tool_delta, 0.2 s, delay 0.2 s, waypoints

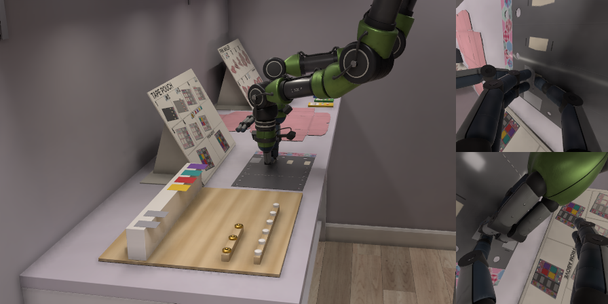R 80 491 1706, -49 72 -50, -67 -67 -31, 126, tips 0 -75 145, 12 74 147, -12 74 147. L 121 539 1700, 17 75 64, -19 67 -72, 4, tips 0 11 145, 12 -9 147, -12 -10 147. Base. Camera 562, -1 29 96, 100 3 0

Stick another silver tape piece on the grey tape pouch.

R499492507501500499500t500500500i500499500m500499500 L501501499501500500499t500500500i500500500m500501500 B500500500
